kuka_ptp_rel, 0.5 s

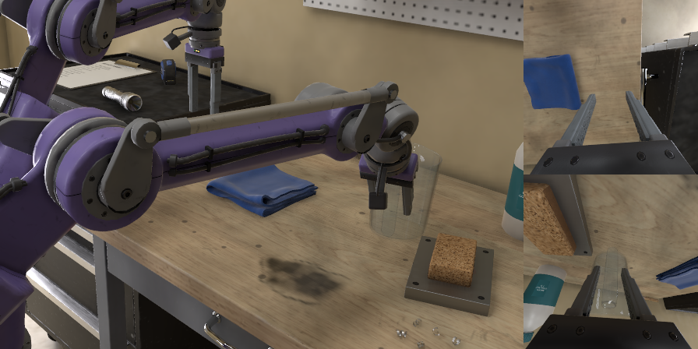R joints -38 46 84 16 51 -35, 558 363 85, 26 56 -79, -91 42 0, 39. L joints 67 31 84 8 87 -22, 220 720 132, 0 -1 -100, -71 70 0, 56. Torso joints 271. Camera 307 -589 520, 3 93 -38, 100 -2 4

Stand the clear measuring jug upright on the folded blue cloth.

R: PTP_REL {A1 -0.02, A2 -0.48, A3 -0.88, A4 -0.01, A5 -0.02, A6 0.02}
R: GRIP(0.5)
L: PTP_REL {A1 0.02, A2 -0.06, A3 0.01, A4 0.01, A5 -0.01, A6 -0.02}
